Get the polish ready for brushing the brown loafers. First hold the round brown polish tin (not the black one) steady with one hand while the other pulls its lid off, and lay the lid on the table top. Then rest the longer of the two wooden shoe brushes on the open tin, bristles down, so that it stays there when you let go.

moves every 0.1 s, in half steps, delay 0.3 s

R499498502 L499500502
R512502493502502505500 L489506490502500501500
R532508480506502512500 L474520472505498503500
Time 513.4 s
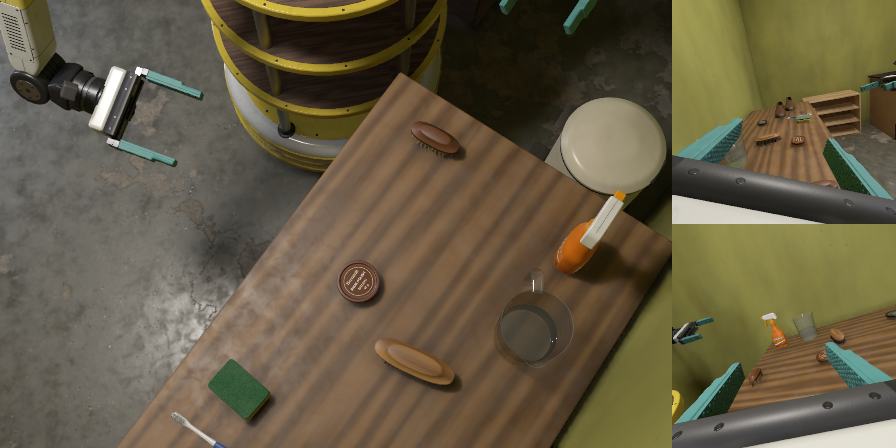C574 R428828386594507466465515408110e382744442 L570810425444509417426540554110e583721500

R551512469508504520500 L458534453510498503500
R563516462510506525500 L449540440513496502500
R567518457511506528500 L445544435514496502500
R568518455514508527500 L441546434513496504500
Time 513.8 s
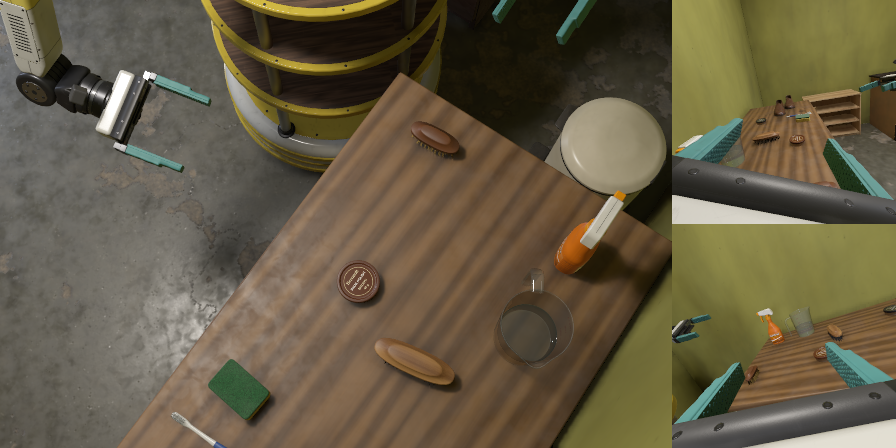C574 R432830383593513465463516408110e384742442 L566813421445511417425537555110e584722498

R568516455513508528500 L441548434514496502500
R566516456511508528500 L441546434514496502500
R566516456511508528500 L441546434514496502500
R566516456513506528500 L441546434514494502500
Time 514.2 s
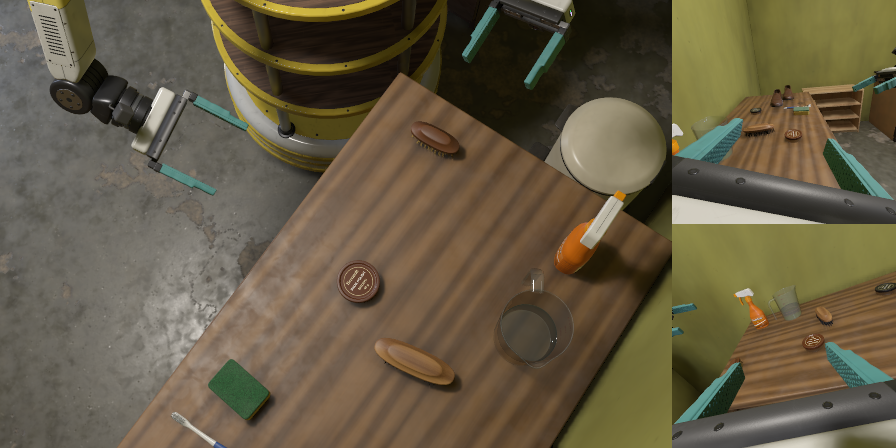C574 R447834373586534463455516412110e396734439 L554823406446517417423530556110e586726488

R567516457513506528500 L441546434514494502500
R566516456511508528500 L441546434514496502500
R565516458511508528500 L439546433514496502500
R565516458513508528500 L440546431514496502500
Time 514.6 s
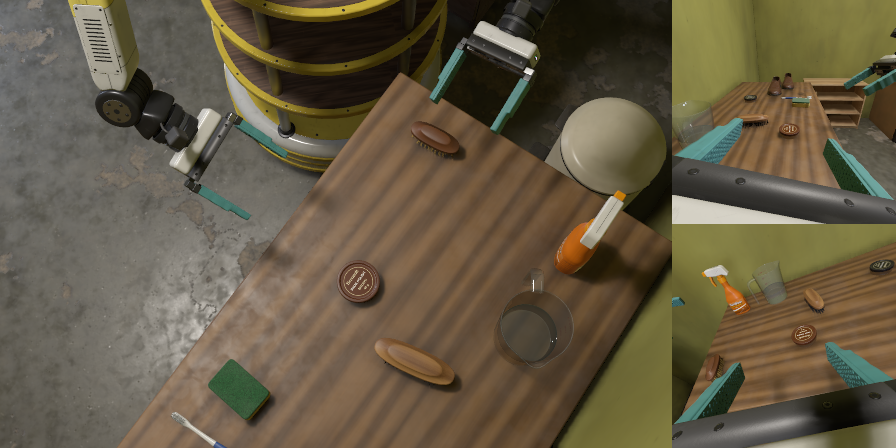C574 R462838363575555463448514416110e410727437 L541833391448525418421522557110e586732474

R565516458513506528500 L441546434514496502500
R565516458511506528500 L441546434514494502500
R558518462511508528500 L443546435514494502500
R550520466511508528500 L446550436514496502500e470544437
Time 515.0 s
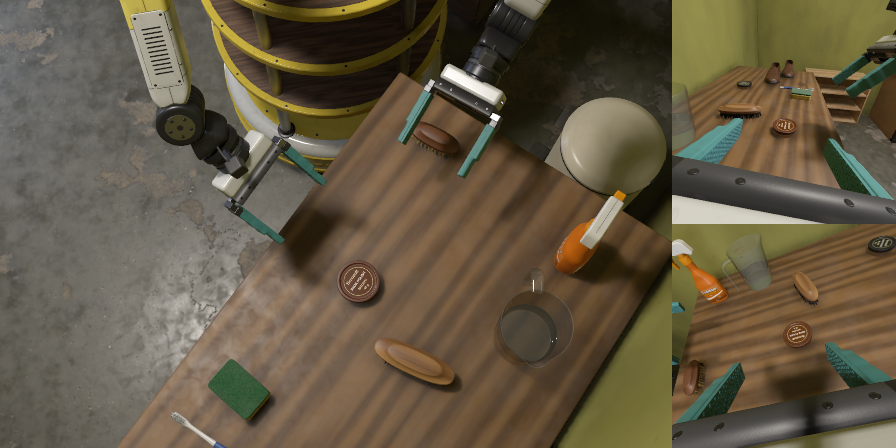C574 R476842353560572466441511420110e425724433 L528844376449532420419514557110e583740459

R543528470509508527500 L454554444514496502500e476550444
R537544474510506525500 L464558456512496503500
R526550479510506520500 L473554465508496502500
R515548487507504517500 L482550473508496502500
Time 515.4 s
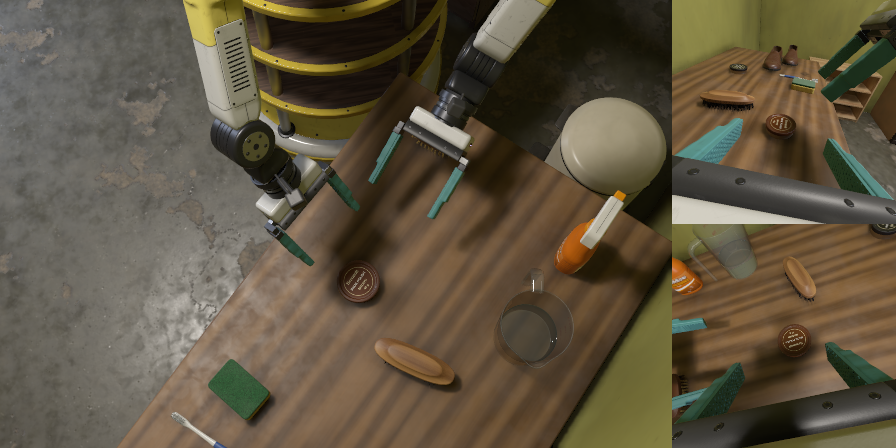C574 R488846345543585470436505423110e447726428 L516855361451539422417505556110e577748445

R504532495503504512500 L487534485
R502512501 L495514496
R499500502 L499500502501500498500
hold
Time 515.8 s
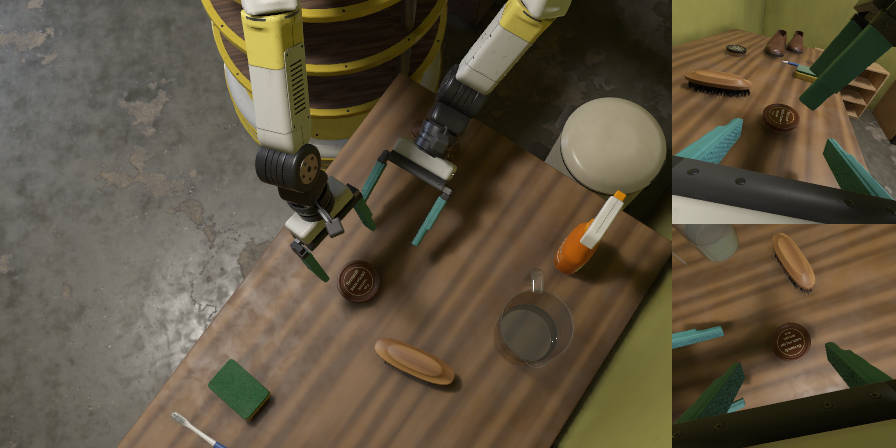C574 R494857340529592475433501426110e466734424 L510867354451543424416500554110e573758435

hold
L499500502
hold
R496498503
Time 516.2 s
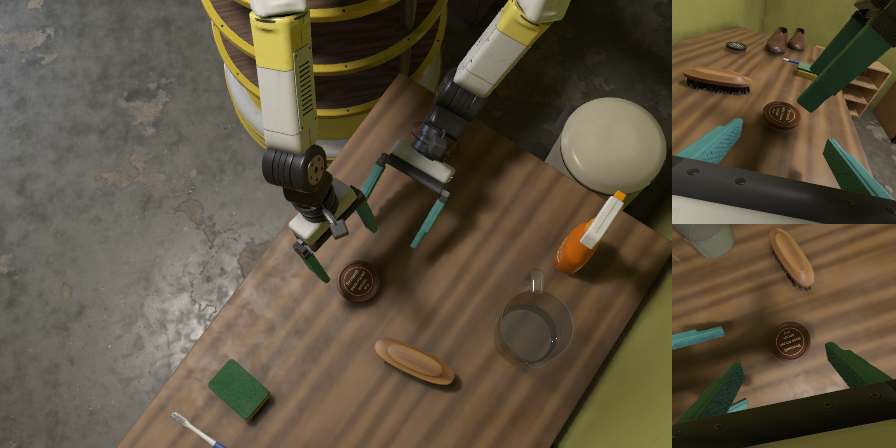C574 R494857340527593474432500426110e469735424 L510868354452544424416500554110e572760434

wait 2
R502502501500500500493 L496500498500500500494
R507522490 L487512481
R513544477500500500484 L477528460500500500487
R515556469 L472536449
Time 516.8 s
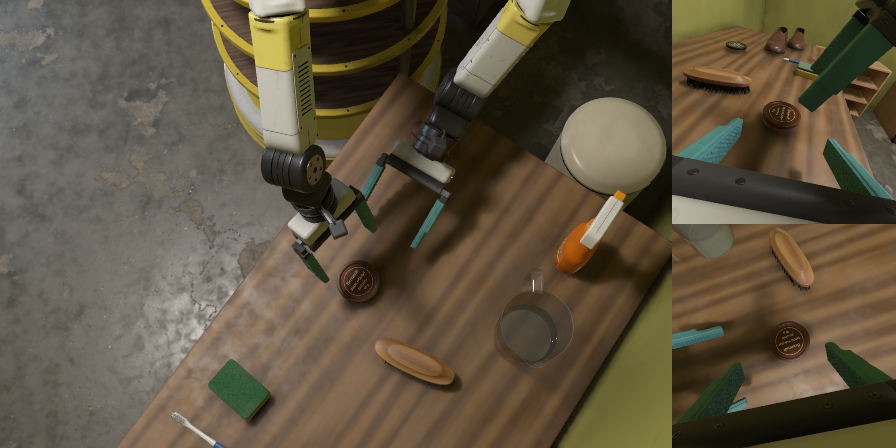C574 R494857340527593474432500426110e469735424 L510868354452544424416500554110e572760434

R517558470 L469536445500500500494
R512554479 L471530450
R509546486 L473524458
R508536493 L479516470
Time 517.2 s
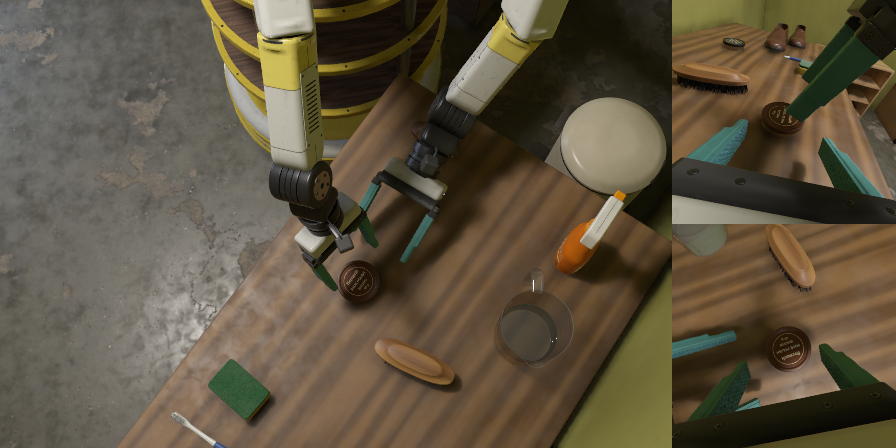C574 R496866336527593475432500426094e471743419 L506873346452544424416500554097e568766429

R504526495 L484510479
R500514500 L492504489
L496502498500500500503
hold
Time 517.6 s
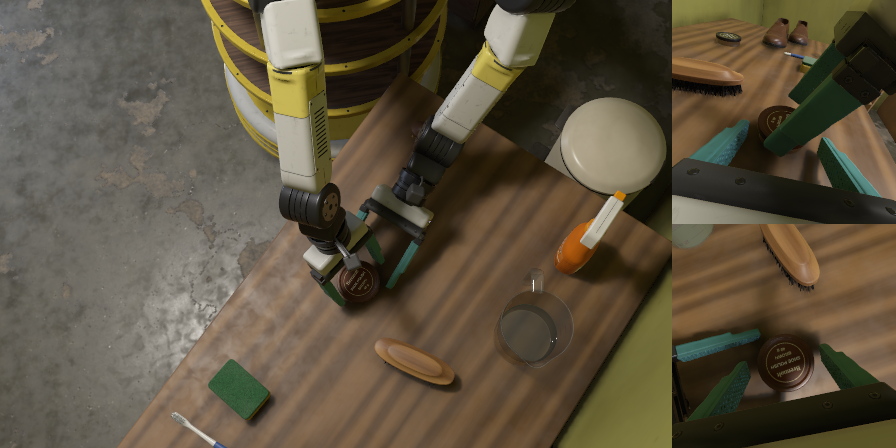C574 R499876332527593475432500426094e473752413 L500879336451544425416500554094e563774424

R499498502500500500460
R499498502500500500460 L499498502498498499495
R499498502500498500460
L499498502500500500500
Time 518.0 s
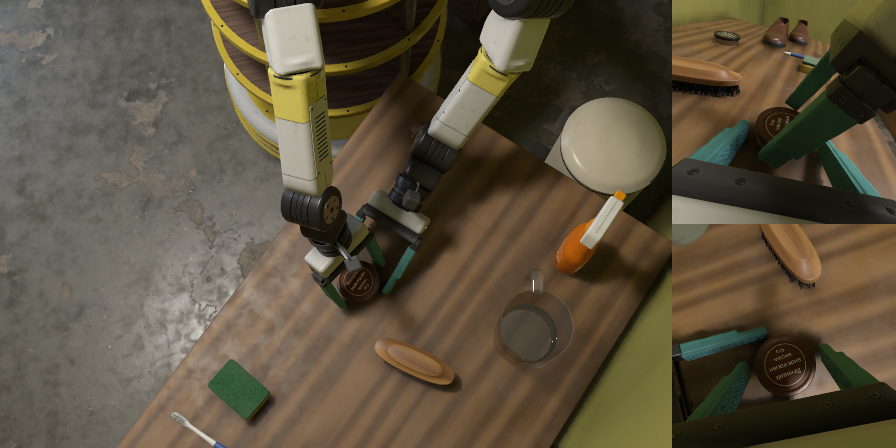C574 R499878332527593474432500426094e473754413 L499880335451544424416500554097e562775423

R499498502500500500460
R499500502500500500490
R499498502500500500490
R499490502500500500490
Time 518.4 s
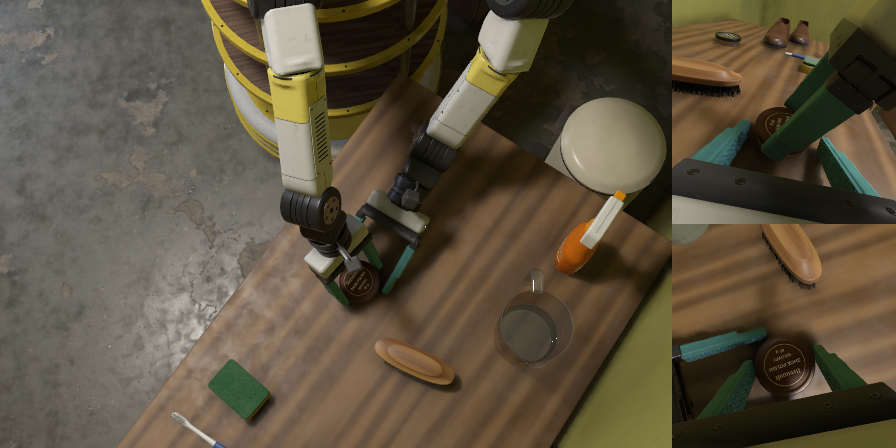C574 R499878332527593475433500426079e472754413 L499880335452544424415500553092e562775422

R499482502
R499478502
R499480502
hold
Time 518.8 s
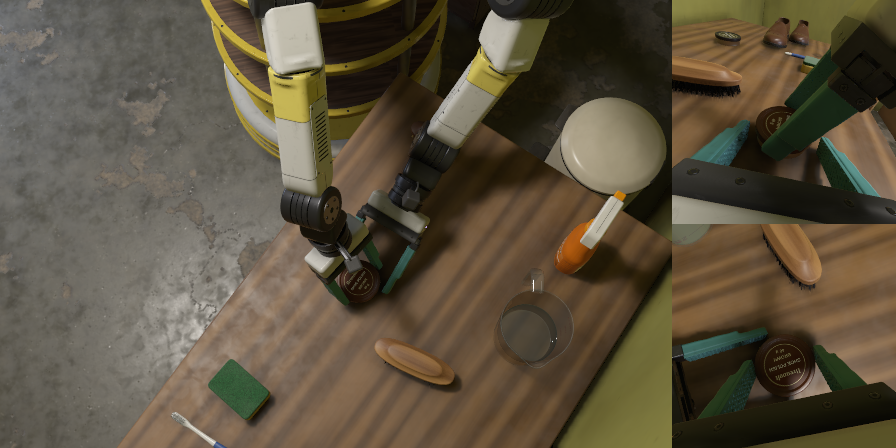C574 R499877332527593475433500426079e473753413 L499880335452544424415500553092e562775423

hold
hold
L499498502500500500460
L499498502500500500460
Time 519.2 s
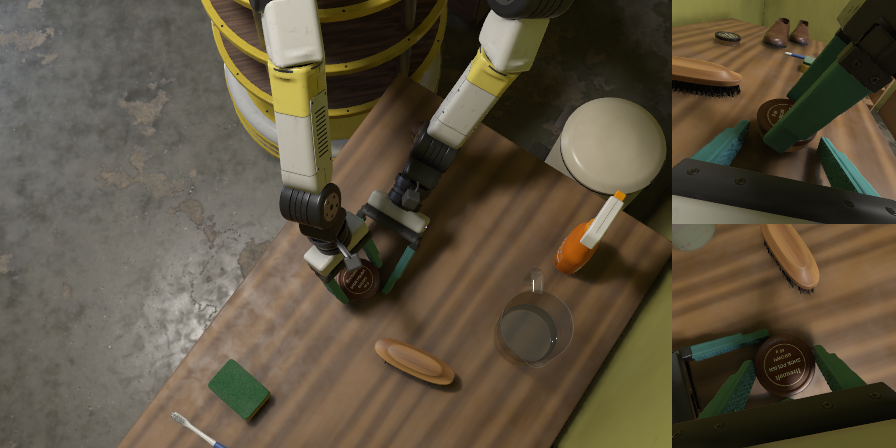C574 R499874332527593475433500426079e473751414 L499880335452544424415500553092e562775423

L499498502500500500460
hold
L499498502500500500460
L497498501500500500460
L497498501500500500490
L499498502500500500490
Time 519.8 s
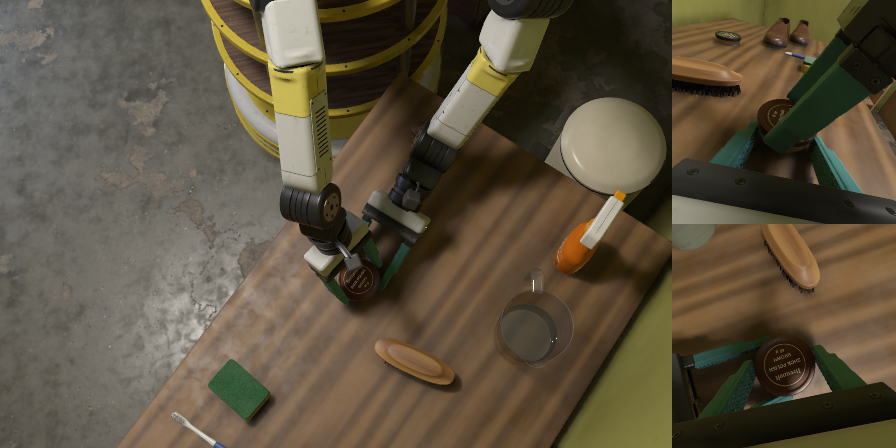C574 R499874332527593475433500426079e473751414 L500880335452544424415500553068e562775423

L499498502500500500490
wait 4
R499492502
R499488502
R501480503
R501476503
R499472502
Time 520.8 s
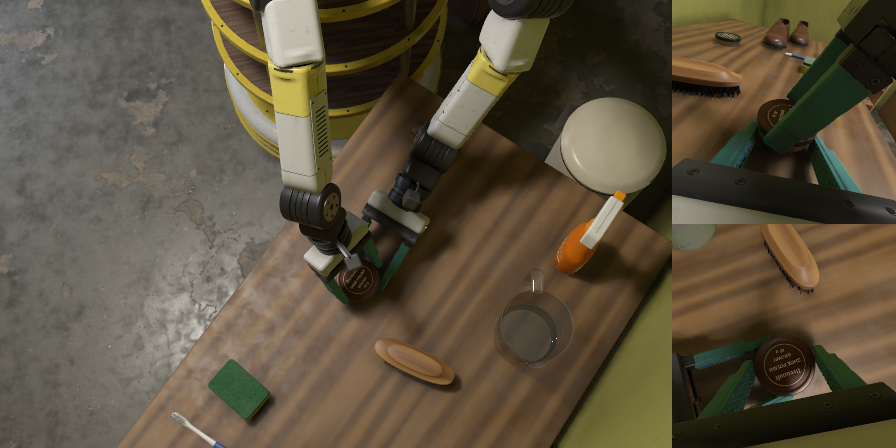C574 R499874331527593475433499426079e473751414 L499880334452544424415500553068e562775423

R497468501
R496476503
hold
hold
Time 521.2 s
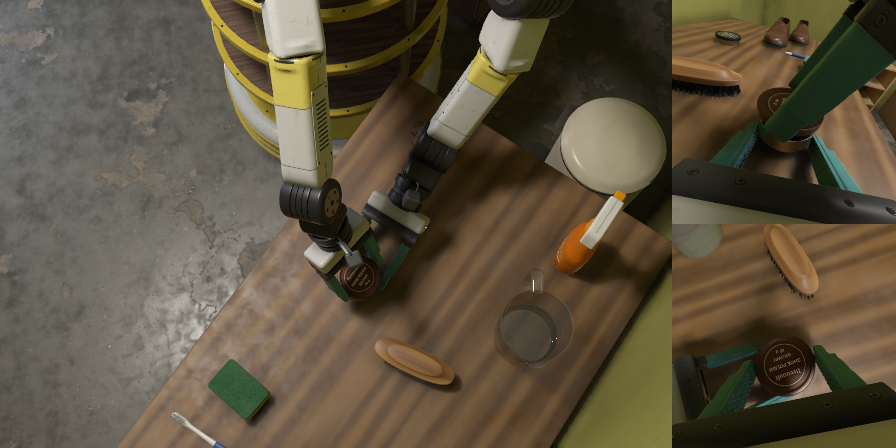C574 R499869331527593475433500426079e473748416 L499880334452544424415499553068e562775423

hold
R474494494500494500507 L499498502504500495507
R447492486500486500500 L498498504511500492500
R426500482501480498500 L498500504517500488500
R418510481501476498500 L501500503523500484500
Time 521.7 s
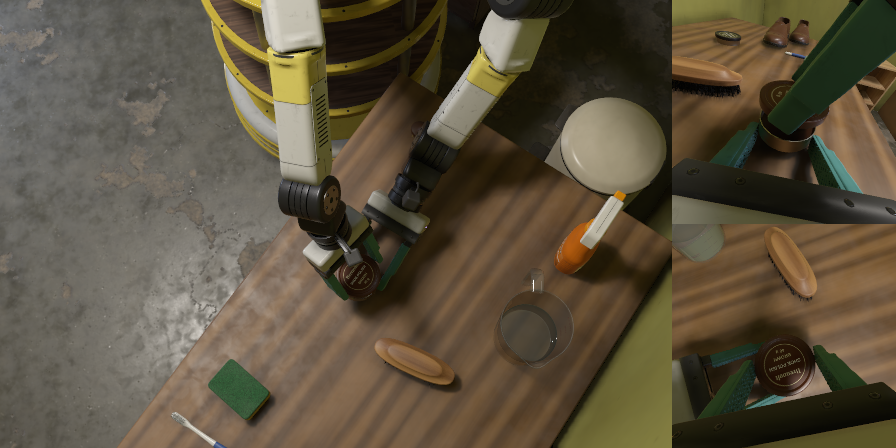C574 R499867332527593475433500426079e473747417 L499880334452544424415500553068e562775423

R417520480498476499500 L500500504526500484500
R423526481498478499500 L500500504526500484500
R436532485500482500500 L502500505526500484500
R452536490500486500500 L501498503526500484500
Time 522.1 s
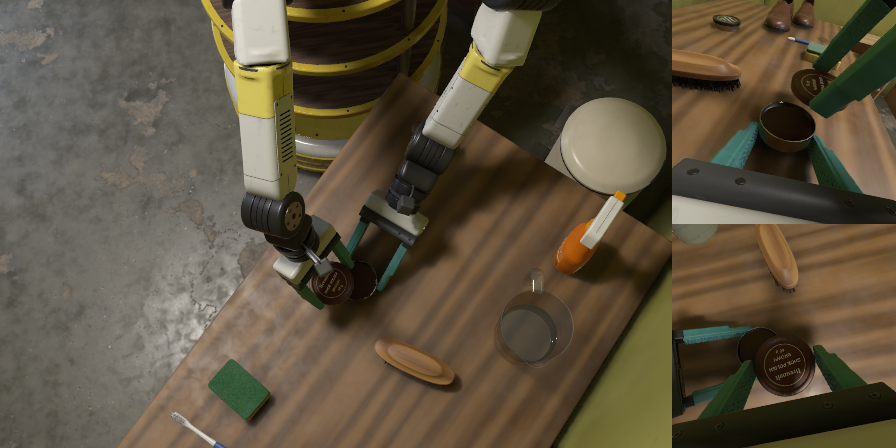C574 R485867328531593479444500417079e462750412 L500881335456557430416500554068e557768422

R470540494500492500500 L500500504526500484500
R481540498 L500502504526500484500
R489532499498498499500 L501500503526500484500e486508493
R493522501 L502500501526500484500
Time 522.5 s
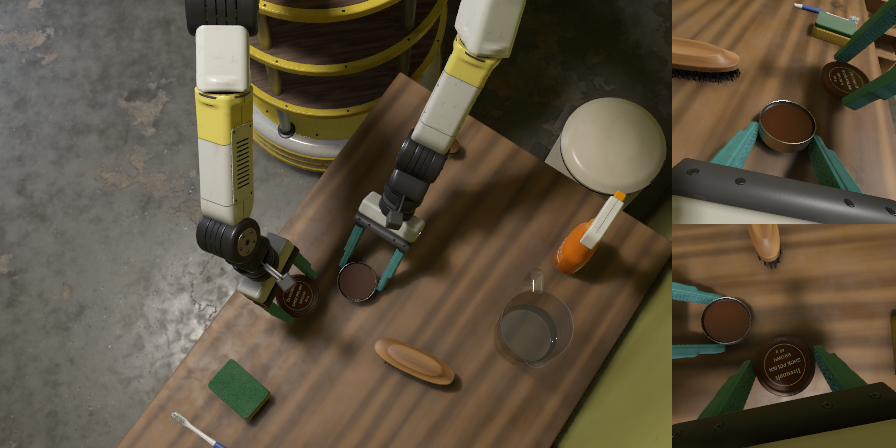C574 R471874324534593484456500410079e451758406 L500881335464574443416500554068e549761422

R497510501 L504502502524500483500
R502502501500500500515 L500502504522500486520
R501500503 L500498504513500491500
hold
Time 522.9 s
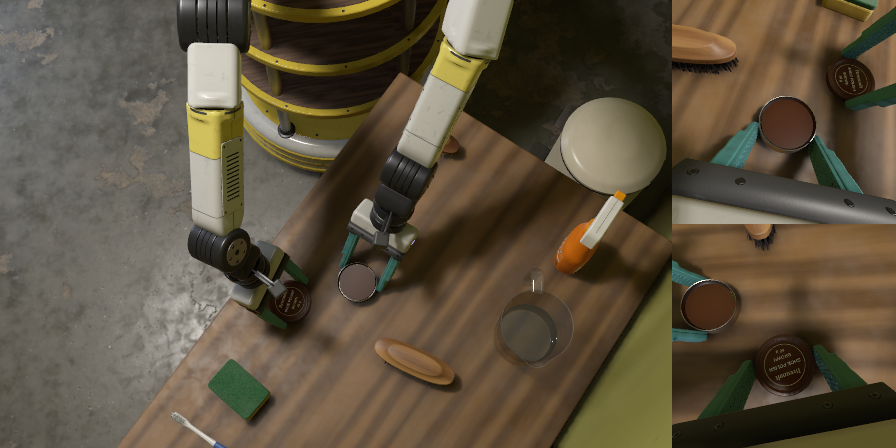C574 R468882323534593484458500409079e449764404 L500881335474587459416500554068e545760421

hold
hold
hold
hold
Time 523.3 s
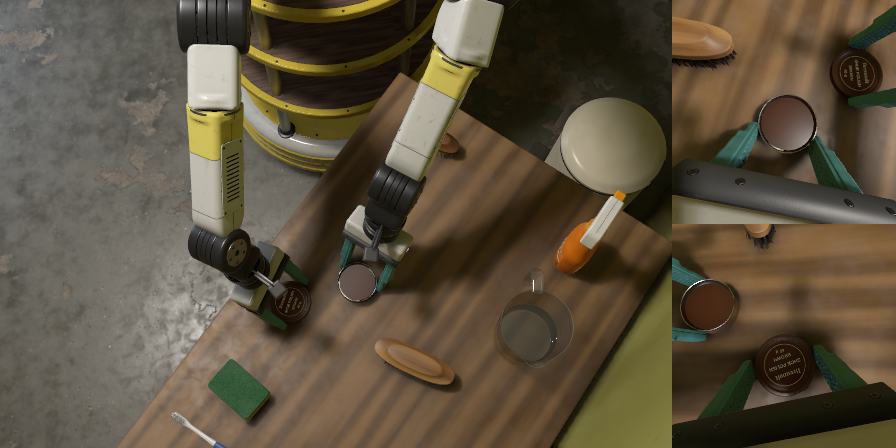C574 R468882323534593484458500409079e449764404 L500882336480593469416500554068e542762420

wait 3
L501498503
hold
hold
R496474503499500497503 L502472505499496502500
R496446503496502494500 L506442510499494502500
R502422501494504490500 L517420515498492499500
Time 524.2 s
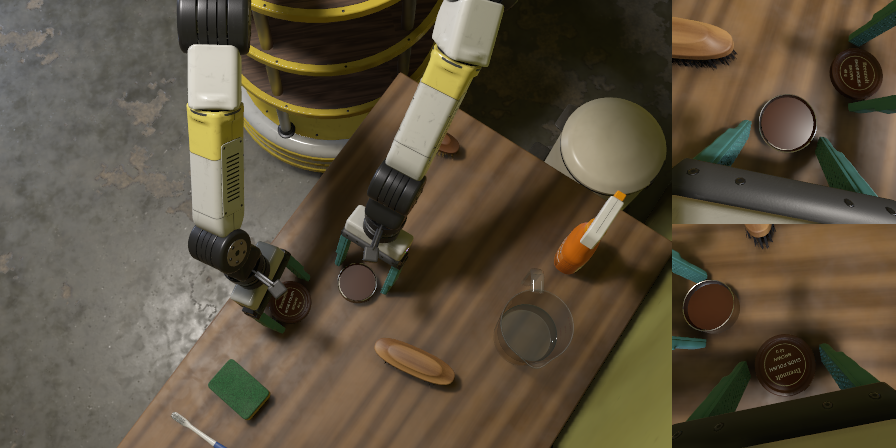C574 R468882323534593484458500409094e449764404 L500882336480593468416500554088e542762420

R516418494494504486496 L529418523498488499500
R544440479491502482500 L551434531499484502500
R572470466490502480491 L574456540499482502500e546456542
R586492459490504480500 L588472543497484501500e548462543
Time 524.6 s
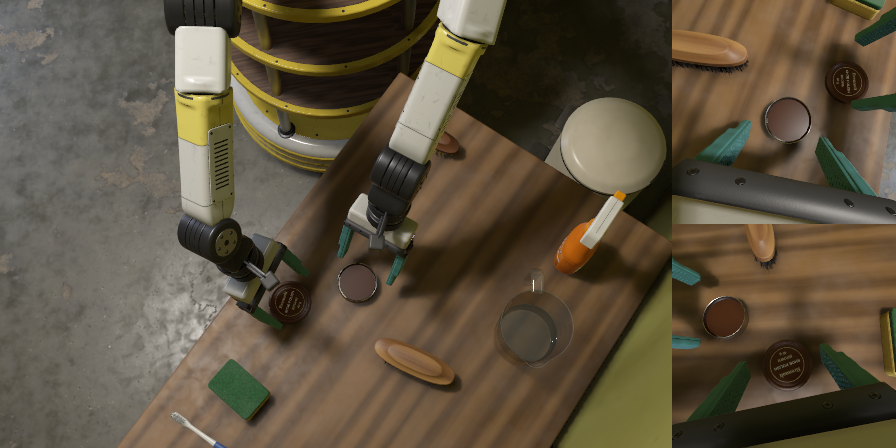C574 R468870323539590480456499410096e446757407 L503869338482592466413501549088e543754424

R587498458489506481500 L587478544497484501500
R586500459491504482500 L587480544499484502500
R584500459491504482500 L586482543499484502500
R578500462490504484500 L578484540497486501500
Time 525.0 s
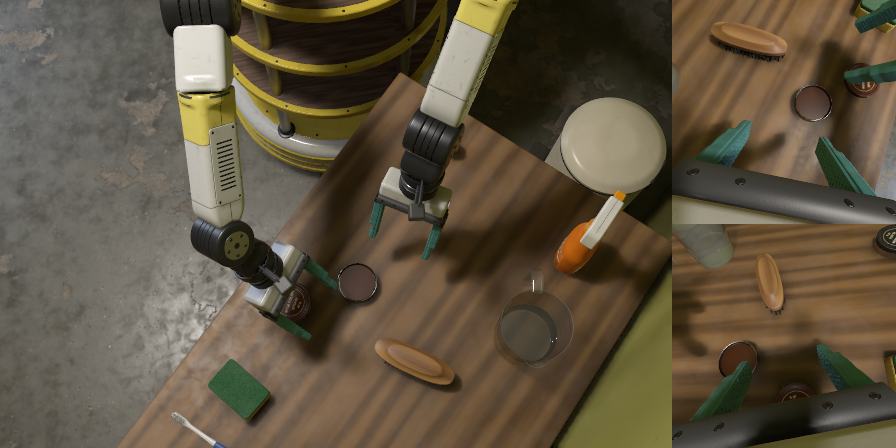C574 R484865315551582474454500411088e445757406 L519860346485591462407501538088e551741434

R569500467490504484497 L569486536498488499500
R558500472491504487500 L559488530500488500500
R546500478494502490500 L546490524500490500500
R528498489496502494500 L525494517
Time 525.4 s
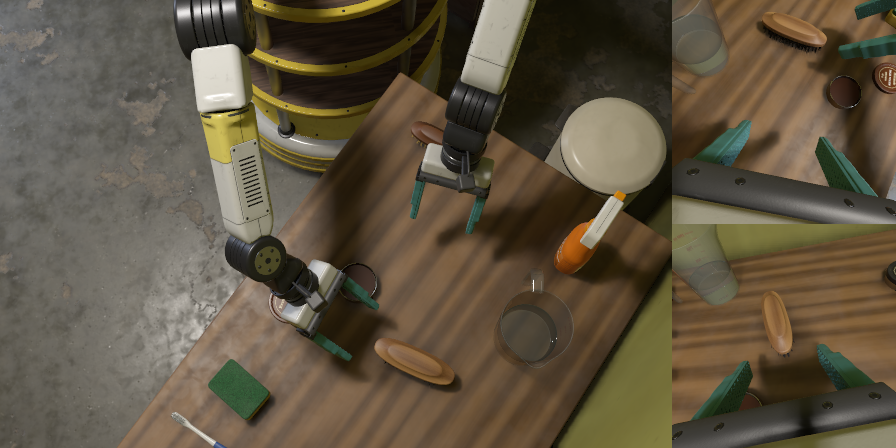C574 R501865306559573467452500412088e449766403 L537857355489591459404500527088e559734444

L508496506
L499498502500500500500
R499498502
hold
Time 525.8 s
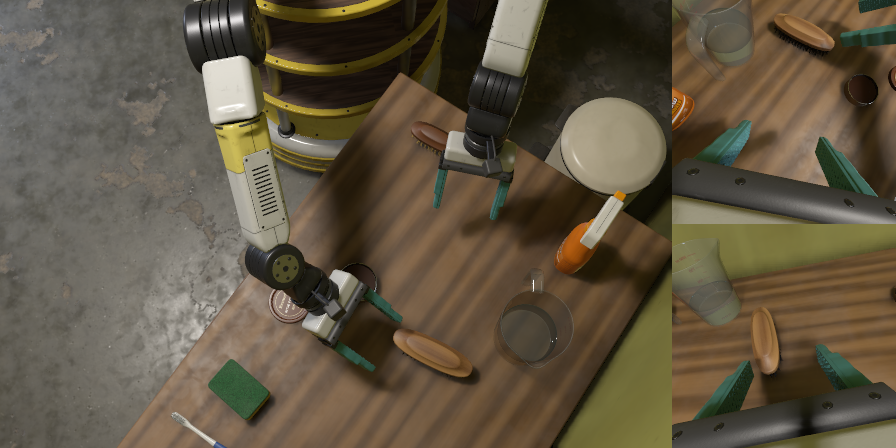C574 R509865302563569464450500413085e451773401 L545855359491591459402500522088e562731449

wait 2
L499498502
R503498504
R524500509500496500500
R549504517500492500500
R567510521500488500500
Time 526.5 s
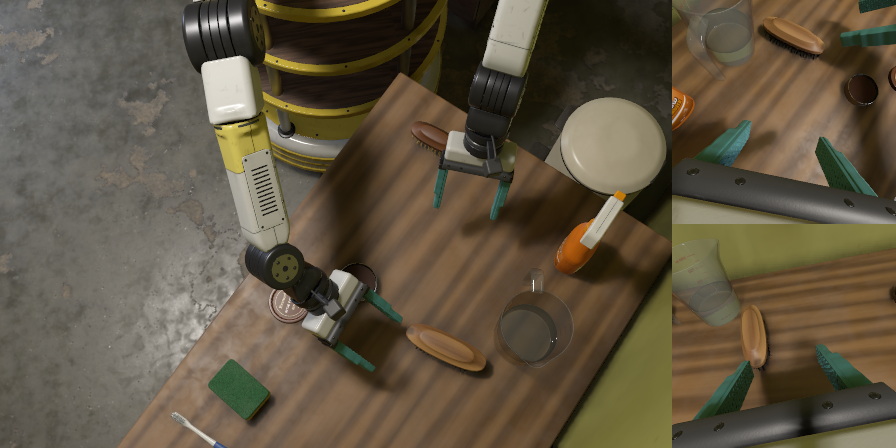C574 R509865302563568464450500413085e451773401 L545855359491591459402500522088e562731449

R575514520500488500493
R569524509
R557532496498498499488
R543536490
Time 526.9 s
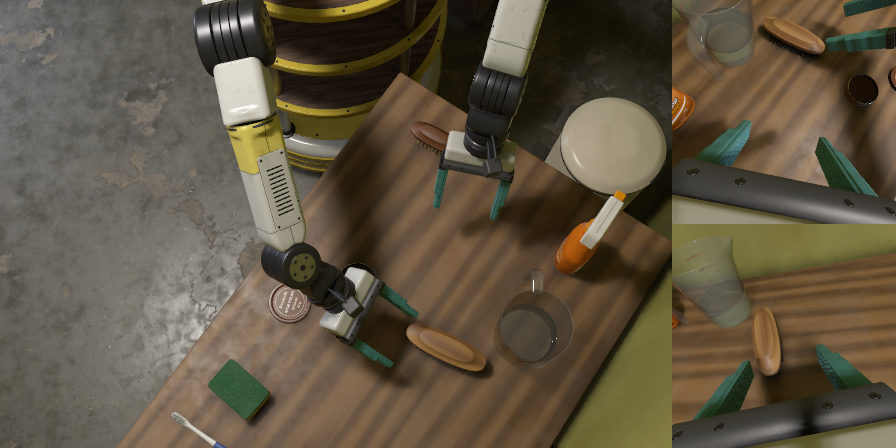C574 R519867305565568467455500411085e455775401 L545855359491591459402500522088e562731449

R533532487500500500497
R525526490500500500500
R520518494
R510508498
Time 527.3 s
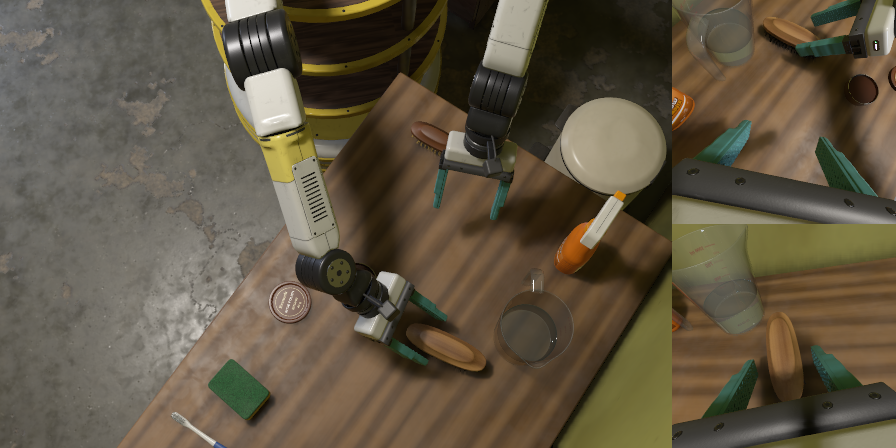C574 R532873304566568469458500409073e464785401 L545855359491591459402500522088e562731449

hold
hold
R498498504500500500460
R498498504500500500460
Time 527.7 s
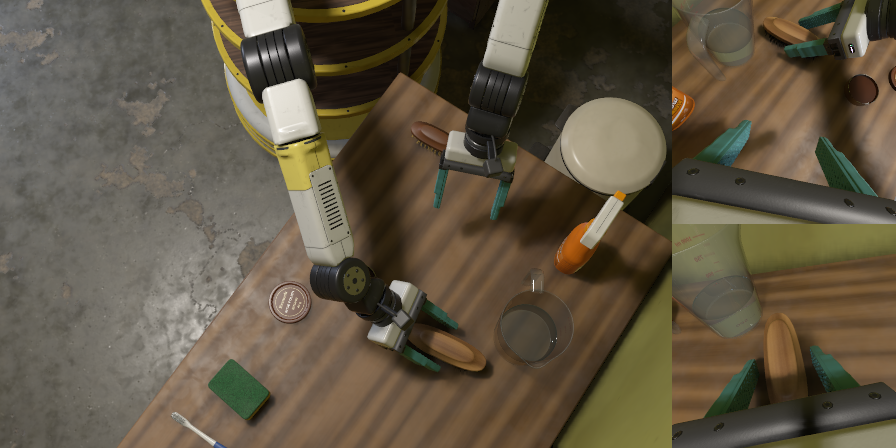C574 R536878302566569470458500409070e468795401 L545855359491591459402500522088e562731450

R498498504498500499460
hold
hold
R498498504500500500460
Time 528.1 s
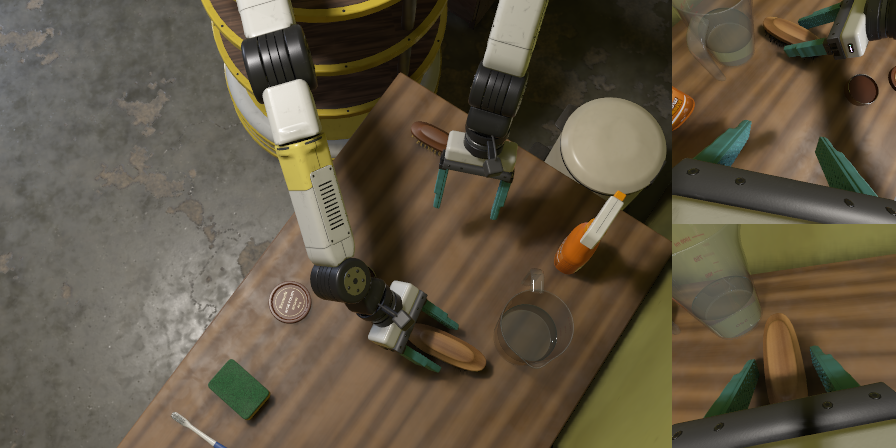C574 R536878302566569470458500409070e468796401 L545855359491591459402500522088e562731450

R498498504500500500490
R498498504500500500490
R498494504500500500490
R497472505
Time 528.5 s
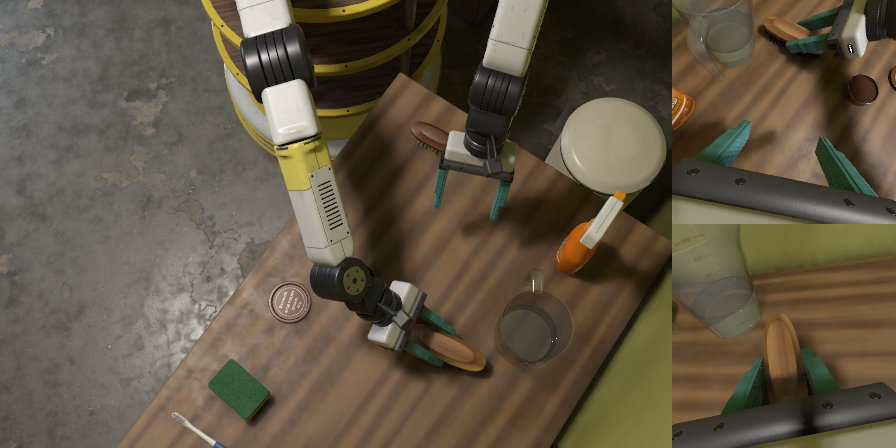C574 R536878302566568469458500409047e468795401 L545855359491591459402500522088e562731449

R496450505
R489440510
R483448516
R485466513
hold
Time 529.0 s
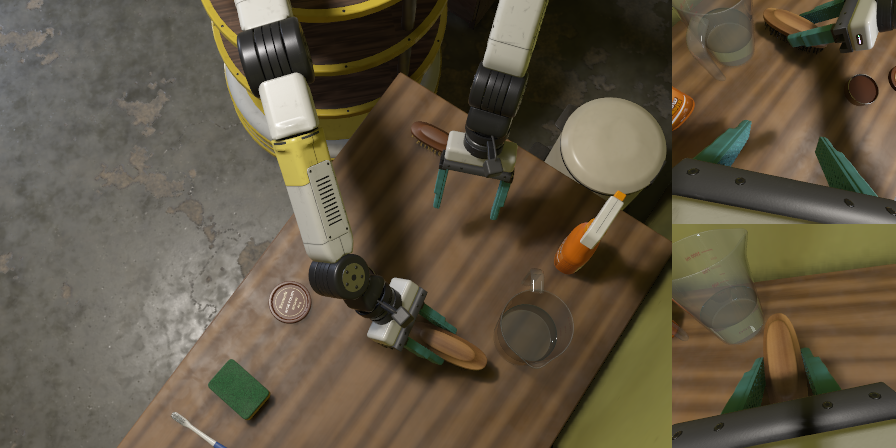C574 R536871302566568469458500409047e467790401 L545855359491591459402500522088e562731449

hold
hold
hold
hold
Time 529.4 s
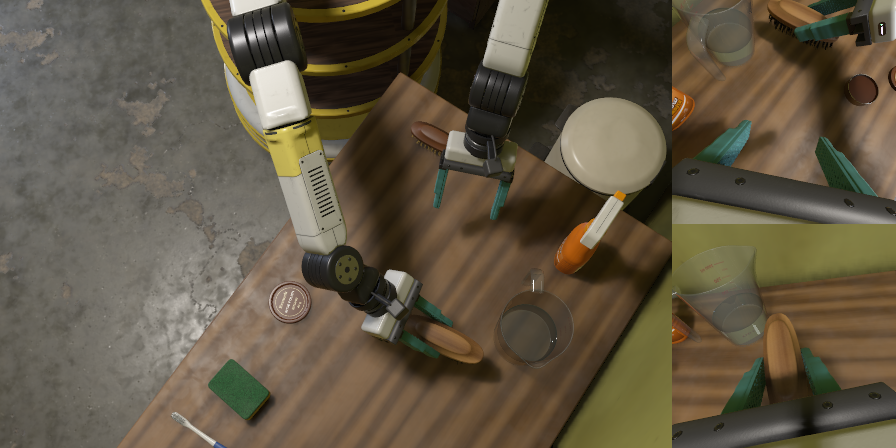C574 R534866304566568469458500409047e465781401 L545855359491591459402500522088e563731450

R498496504
hold
R498496504
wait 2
R478496518500506500500
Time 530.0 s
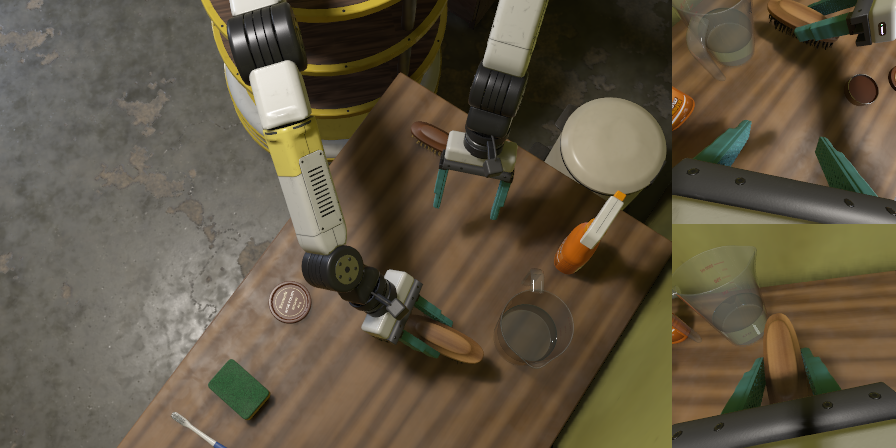C574 R534866304566568469458500409047e465781401 L545855359491591459402500522088e562731450

R457496535500512500500
R436494549500516500500
R428496556501518498500
R422496560501518498500
R424498561502518501500
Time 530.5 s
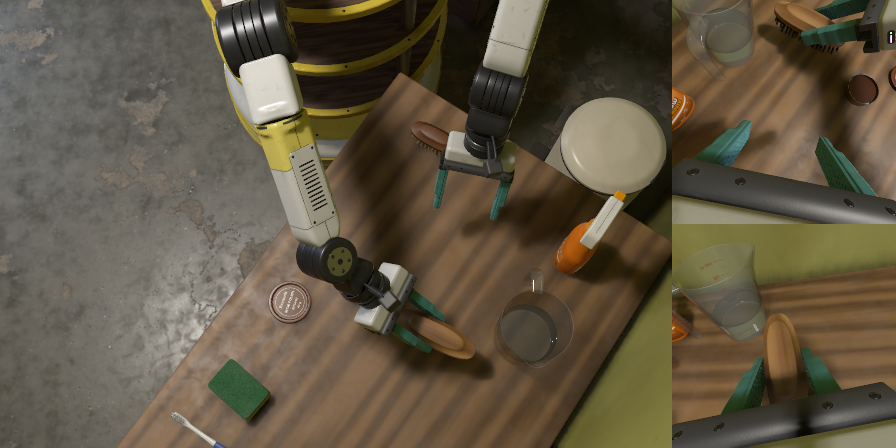C574 R529865307565568466454499411047e461773402 L545855359491591459402500522088e562731449

R434498555502516501500
R443502550500514500500
R449506546501512498500
R451508541501510498500
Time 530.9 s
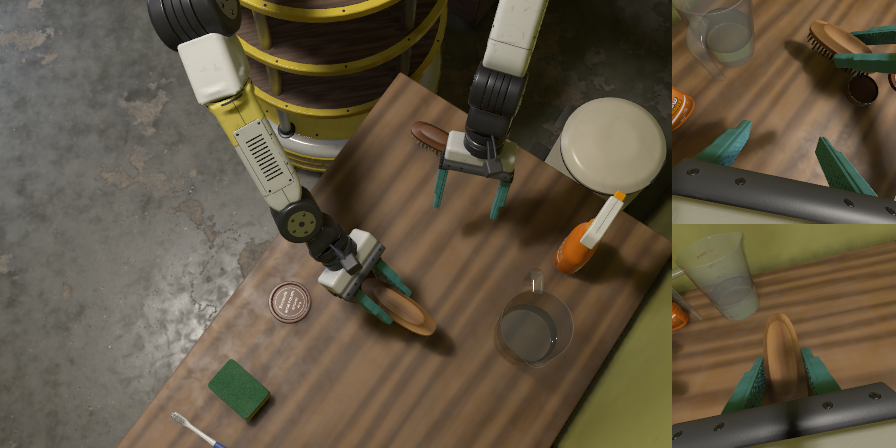C574 R513865319559568457442500419047e439760406 L545855359491591459402500522088e563731450

R465514532501508498500
R477522520498504499500
R487526514
R493522510
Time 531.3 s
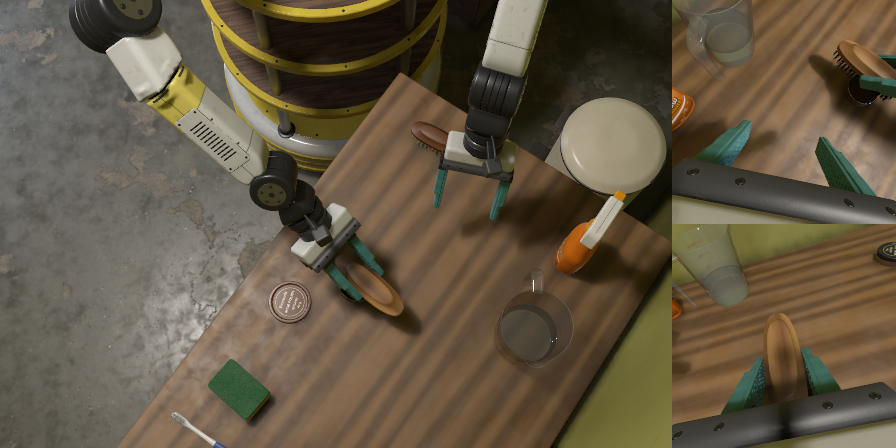C574 R501866329555569452434500425047e409769409 L545855359491591459402500522088e563731449

R497514505
hold
R499500502
hold
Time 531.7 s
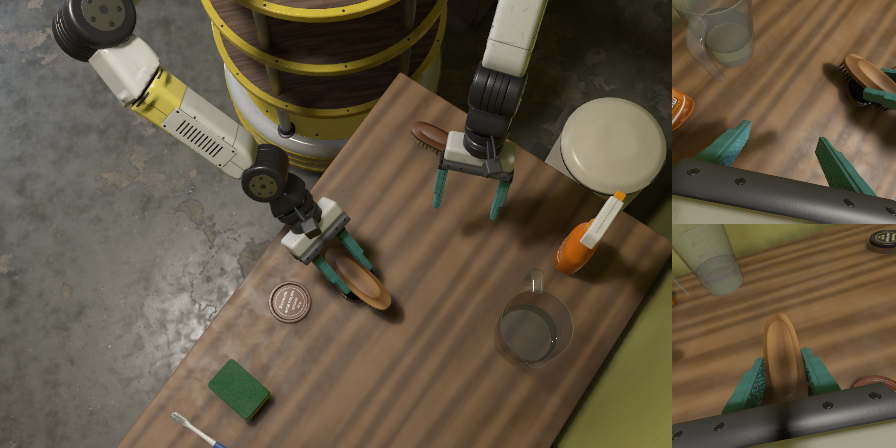C574 R498872332554568451433500426047e400779411 L545855359491591459402500522088e563731449

hold
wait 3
R504498502
hold
R501498503
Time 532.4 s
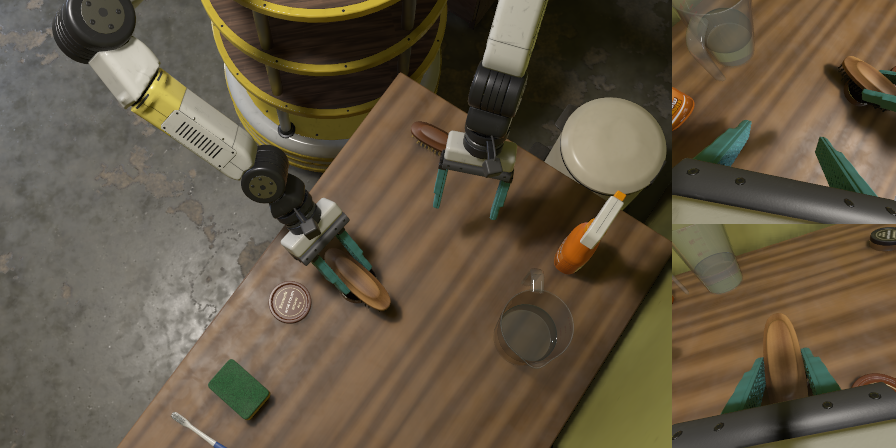C574 R497873332554568451433500426047e400780410 L545855359491591459402500522088e563731449

hold
R499498502500500500525
hold
R501498503
hold
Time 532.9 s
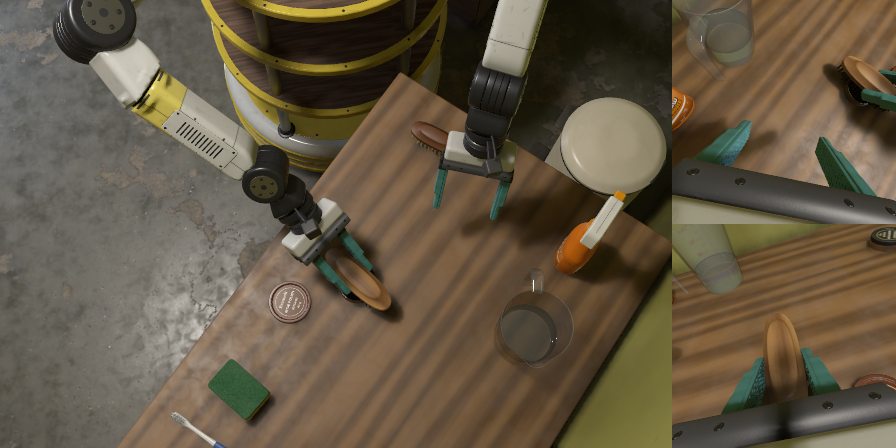C574 R498873332554568451433500426047e400780410 L545855359491591459402500522088e563731449

hold
hold
R497496505500500500507
R483480516
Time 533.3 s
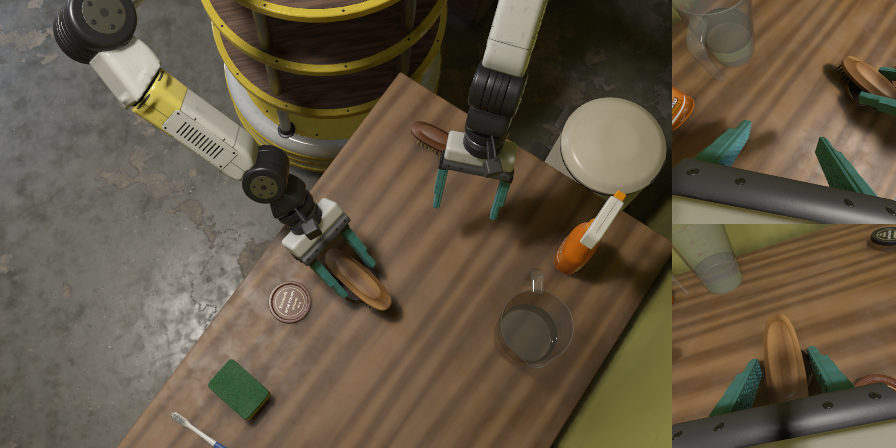C574 R498873332554568451433500426072e401780410 L545855359491591459402500522088e563731449

R467458531500500500510
R453444546
R445438554500500500512
R443440554
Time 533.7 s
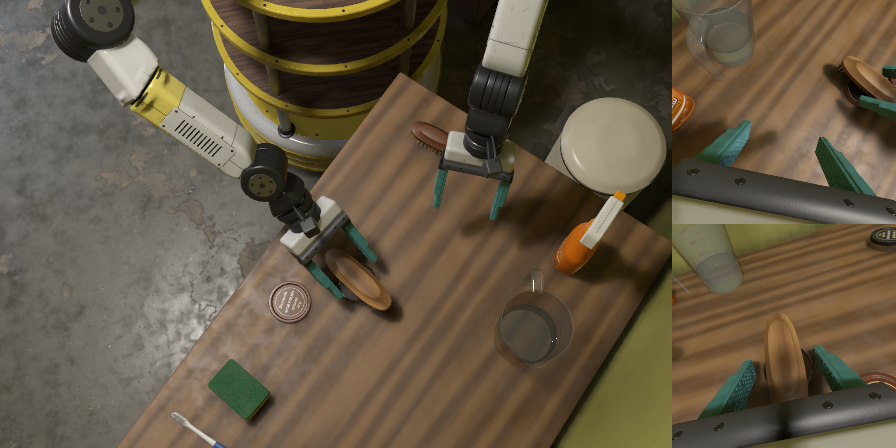C574 R496871333554568451433500426079e399778411 L545855359491591459402500522088e563731449

R445446554500500500509
R452454548
R459464540
R477478524
